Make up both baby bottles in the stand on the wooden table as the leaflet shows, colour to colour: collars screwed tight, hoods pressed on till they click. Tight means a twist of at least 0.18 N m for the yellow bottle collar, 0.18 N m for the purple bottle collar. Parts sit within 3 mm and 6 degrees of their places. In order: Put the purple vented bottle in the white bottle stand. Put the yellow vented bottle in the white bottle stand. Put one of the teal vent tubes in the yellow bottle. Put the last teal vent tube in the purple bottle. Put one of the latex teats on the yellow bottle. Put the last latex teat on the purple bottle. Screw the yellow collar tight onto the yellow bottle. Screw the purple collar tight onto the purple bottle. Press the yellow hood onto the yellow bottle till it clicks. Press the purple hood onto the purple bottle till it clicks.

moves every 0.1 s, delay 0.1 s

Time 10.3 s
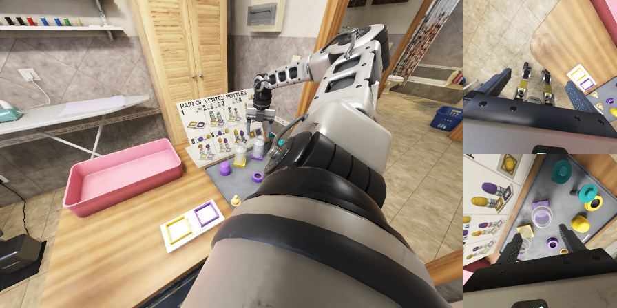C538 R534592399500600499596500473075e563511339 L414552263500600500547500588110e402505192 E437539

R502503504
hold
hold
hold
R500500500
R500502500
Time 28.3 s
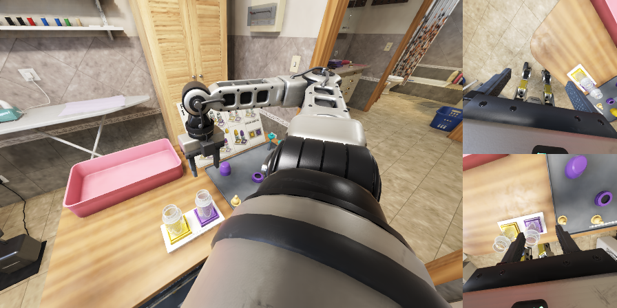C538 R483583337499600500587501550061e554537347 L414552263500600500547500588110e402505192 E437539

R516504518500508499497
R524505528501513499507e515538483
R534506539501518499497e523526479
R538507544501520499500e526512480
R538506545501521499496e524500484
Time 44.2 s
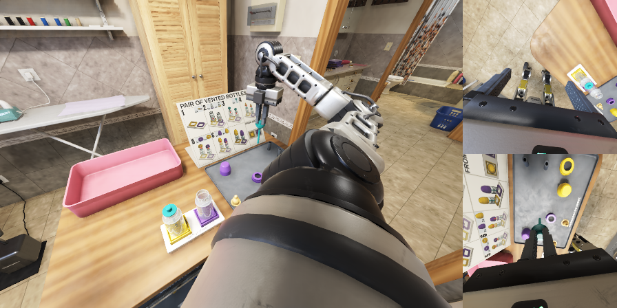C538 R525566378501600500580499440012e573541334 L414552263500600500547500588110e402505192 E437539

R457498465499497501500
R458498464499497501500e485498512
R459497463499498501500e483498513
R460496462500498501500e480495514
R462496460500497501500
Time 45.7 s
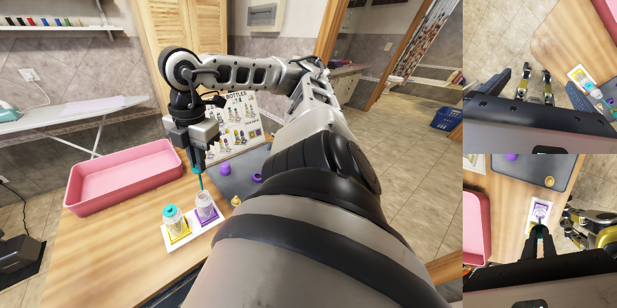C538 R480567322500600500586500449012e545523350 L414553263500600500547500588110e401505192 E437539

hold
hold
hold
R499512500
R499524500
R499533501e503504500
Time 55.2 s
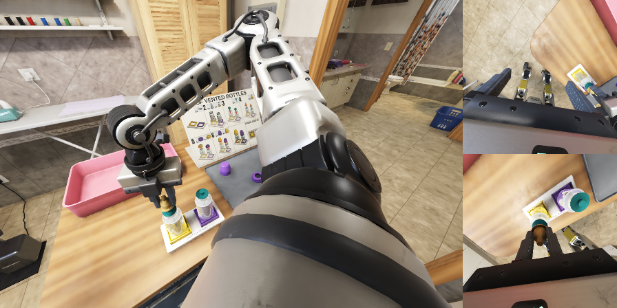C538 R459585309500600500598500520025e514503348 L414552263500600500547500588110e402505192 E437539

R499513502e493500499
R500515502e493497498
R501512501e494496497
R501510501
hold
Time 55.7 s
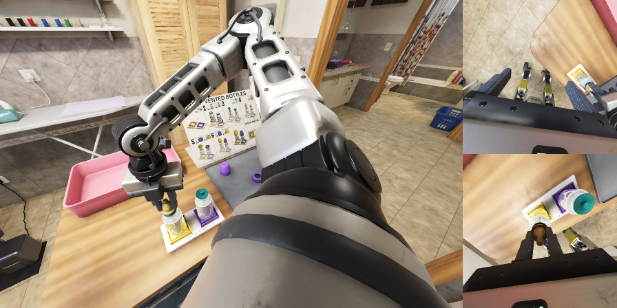C538 R459591310500600500598500520025e511503347 L414552263500600500547500588110e401505192 E437539

R500501500
R501501499500500500500
hold
hold
R500500500500500499523
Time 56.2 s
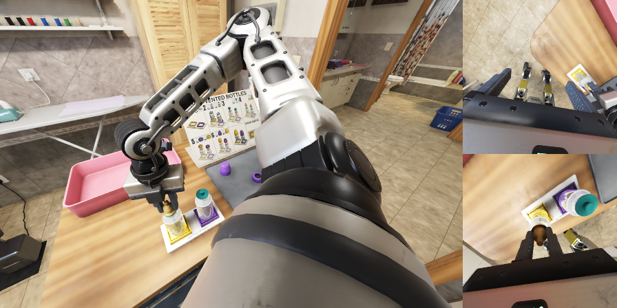C538 R459591309500600500598500520025e511503347 L414552263500600500547500588110e402505192 E437539

hold
R500500500
hold
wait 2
R500487501
R500474501
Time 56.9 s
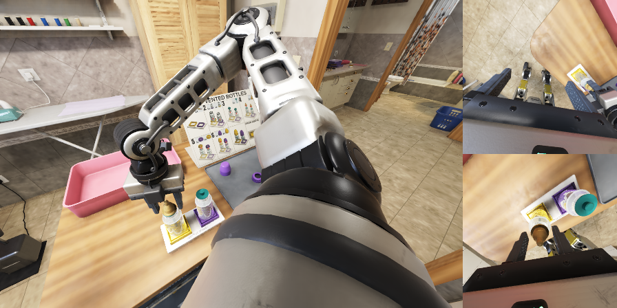C538 R459590310501600500598499520048e512502347 L414552263500600500547500588110e402505192 E437539

R500463501
R503461503
R513471513
R524486523
R533504530e550533512
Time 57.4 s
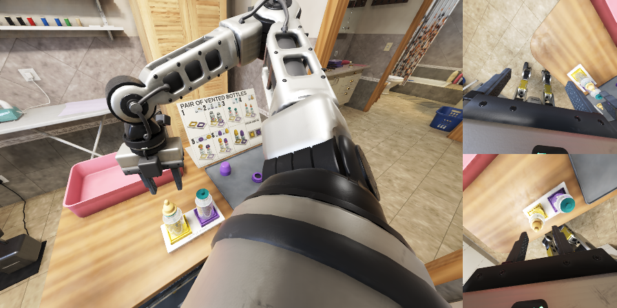C538 R465574315500600500598500520048e527501347 L414552263500600500547500588110e402505192 E437539

R537516532
R539523532
R539524531
R539523527
R539521525e545577476
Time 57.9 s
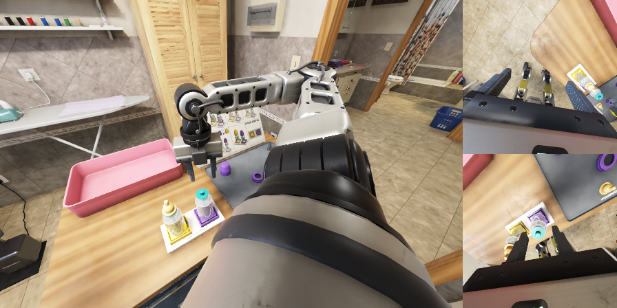C538 R485584330500600499598501520048e555535346 L414552263500600500547500588110e401505192 E437539

R541522523e542568465
R545523521501500499500e542548458
R546524519e540534454
R548525519501500499504e537525451
R550525517
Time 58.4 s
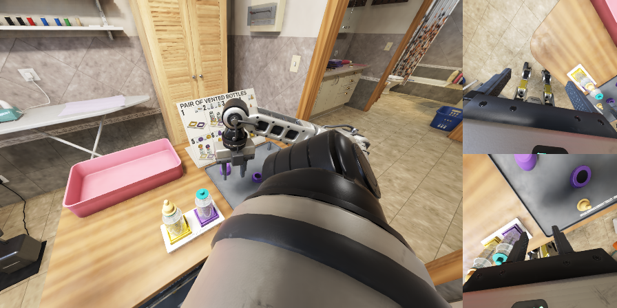C538 R508596340499600499598501521052e576560323 L414552263500600500547500588110e402505192 E437539

R551524514501500499497
R551523512
R549523510
R539521507
R527517504
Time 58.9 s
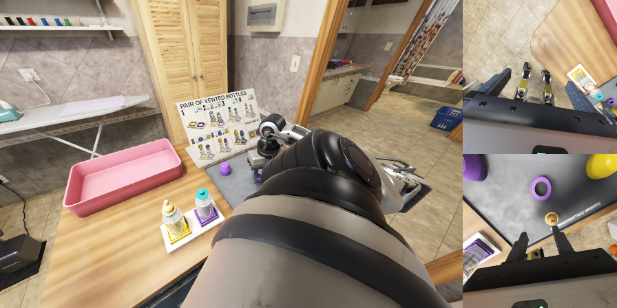C538 R533608346499600499598501521049e587564299 L414552263500600500547500588110e401505192 E437539

R515511503
R507506502e499506494
R502503501e497507498
hold
hold
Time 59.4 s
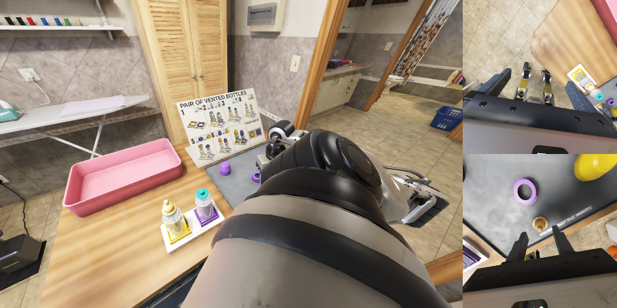C538 R537611346500600500598500521049e588565295 L414552263500600500547500588110e402505192 E437539

R500512500
R501523500
R500527500
R499525500
R499515500
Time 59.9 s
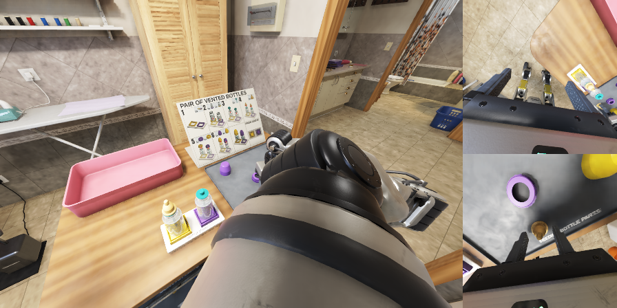C538 R537622346500600500598500521049e587567294 L414552263500600500547500588110e402505192 E437539

R500505500
hold
hold
R500500500500500499465
hold
R499500500500500500500
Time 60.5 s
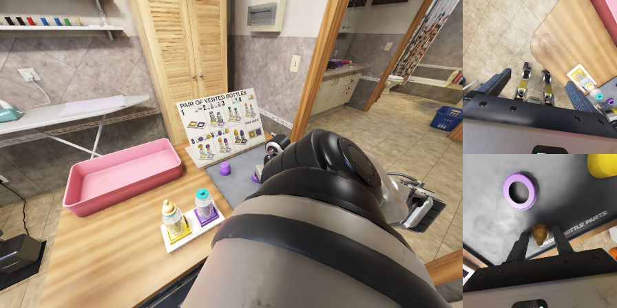C538 R537623346501600500598499521025e587567294 L414552263500600500547500588110e402505192 E437539

hold
hold
hold
R500486500
R498471500e501496503
R489459499e498496513
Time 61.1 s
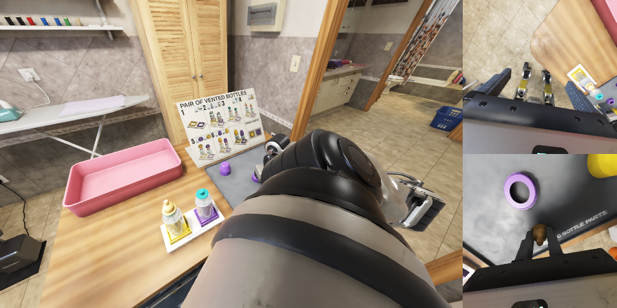C538 R537619346500600500598500521025e587566295 L414552263500600500547500588110e402504192 E437539

R477455498e494497526
R465459497
R455467495
R449473491
R447477488e473479554
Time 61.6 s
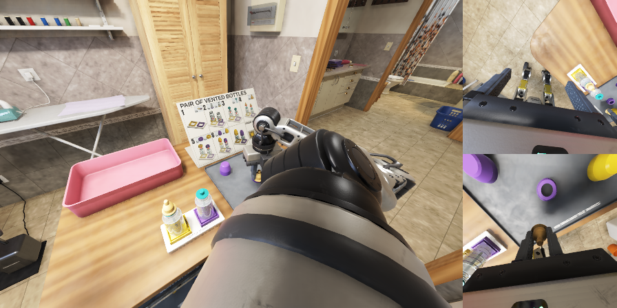C538 R520599345501600500598499521025e580564316 L414552263500600500547500588110e402504192 E437539

R448478485e472467554
R450477480e467461551
R452478475e463458546
R455479471
R459481466
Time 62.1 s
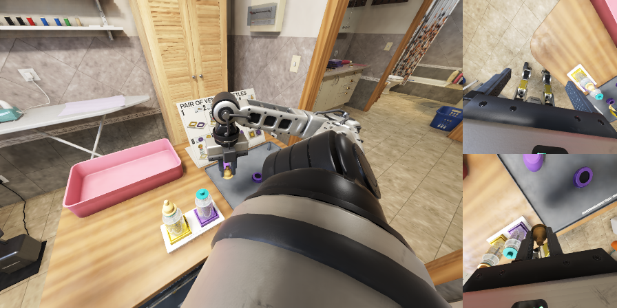C538 R493587335501600501598499521025e561542343 L414552263500600500547500588110e402505192 E437539

R465486465
R476498473
R486509484
R493511492
R497506497
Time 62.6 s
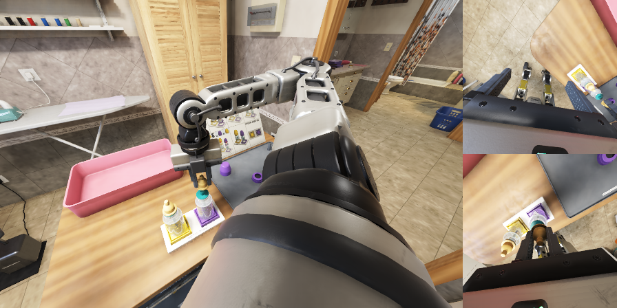C538 R480585322501600500598499520025e545522350 L414553263500600500547500588110e402505192 E437539

R499502499
hold
hold
R500507500
R500514499
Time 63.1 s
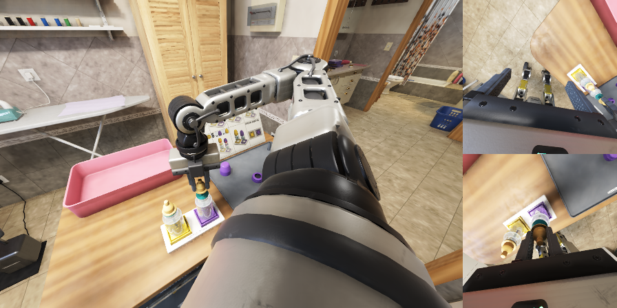C538 R479587322500600500598500521025e545522350 L414552263500600500547500588110e402505192 E437539

R500515499
R500512500
R500507500
R500502500
hold
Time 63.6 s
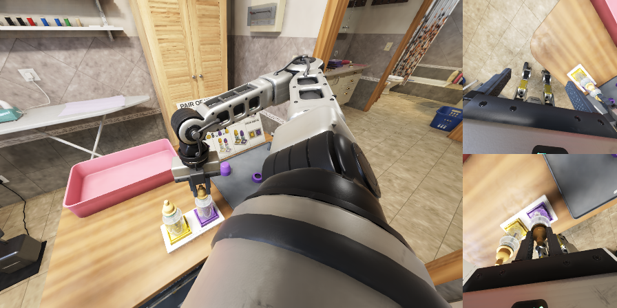C538 R479592321500600500598500521025e544522350 L414552263500600500547500588110e402505192 E437539

hold
R500501500500500500522
hold
hold
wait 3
R500487500
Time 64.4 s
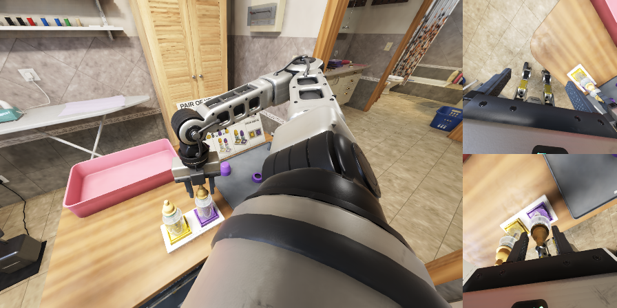C538 R480592321500600500598500521047e544522350 L414552263500600500547500588110e402505192 E437539

R500474499500501500504
R501464499500502500500
R504462502500503500500
R512474510500505500500
R521490519500507500500
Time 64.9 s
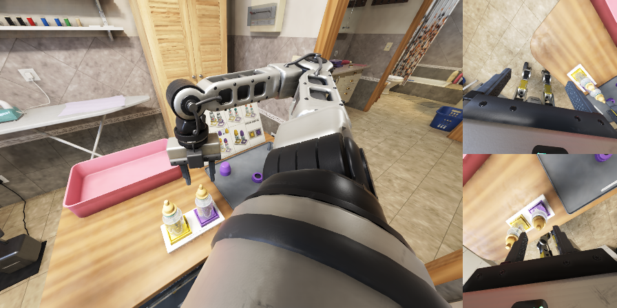C538 R482576323500600500599500516051e550524349 L414553263500600500547500588110e402505192 E437539

R531502528500509500500
R538509533500511499503e538567476
R541512532500514499500e537554469
R542513530500516499503e537534466
R543513531501516499500e535520465
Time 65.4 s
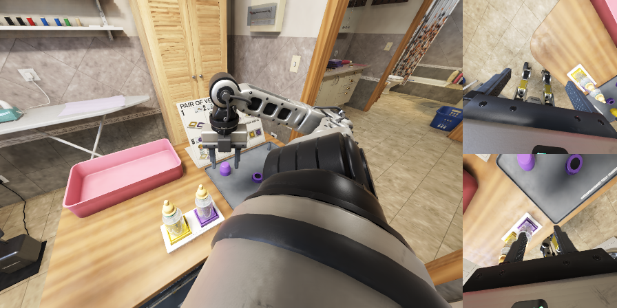C538 R501580338499600499600501494058e568552335 L414552263500600500547500588110e402505192 E437539

R543513533501516499500e530515466
R544512534501517499500e523515468
R546513533501518499504
R546514532500519499500
R545514531500519499500
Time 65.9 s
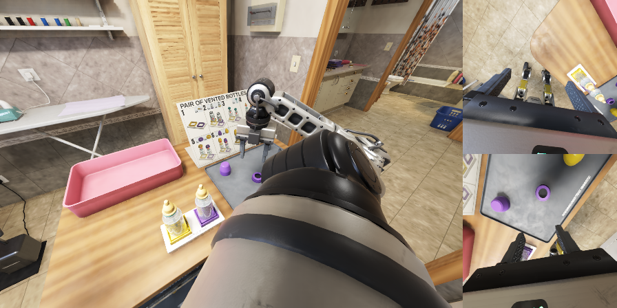C538 R525586354499600499593501463062e580560318 L414552263500600500547500588110e402505192 E437539

R544514530501518499500
R544513530501518499505
R544513531501518499500
R544513531501518499500
R544514531501517499500
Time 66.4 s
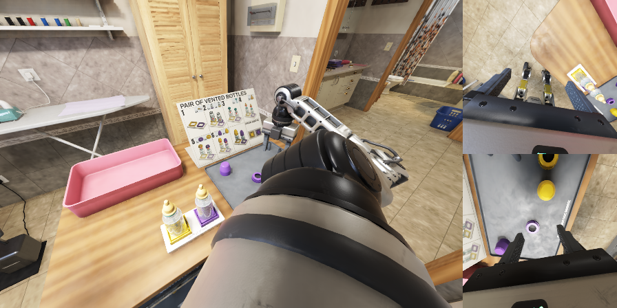C538 R548593370499600500576500435067e583562311 L414552263500600500547500588110e402505192 E437539

R544515530500516499505
R543519529500515499500
R541524527501514499500
R535532523501512499500
R529537520501510499500
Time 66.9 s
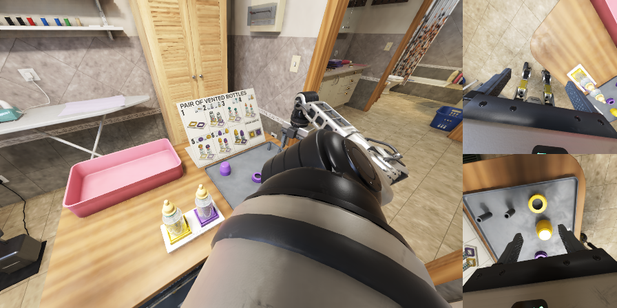C538 R569605383499600499556500417072e582561314 L414552263500600500547500588110e402505192 E437539

R519533514501507499500
R511526507501505498505
R506516503
R503508501
R501503500500500500497
